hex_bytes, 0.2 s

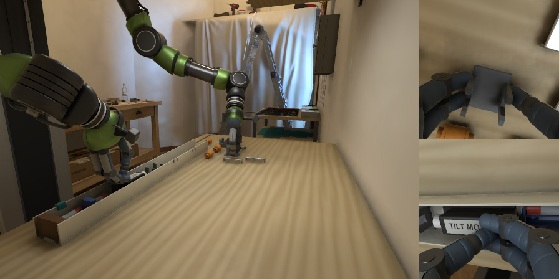R -193 197 494, 11 96 27, -36 30 -88, 0, tips 0 0 142, 12 -1 144, -12 -1 144. L 86 226 821, 1 100 3, -20 3 -98, 34, tips 0 25 144, 12 -24 146, -12 -28 146. Base. Camera 246, 0 22 97, 100 0 0

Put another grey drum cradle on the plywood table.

800800800800800800FFF8008008008008008008008008007FF80E80F800800800D8380089985380077F833800783833800800800
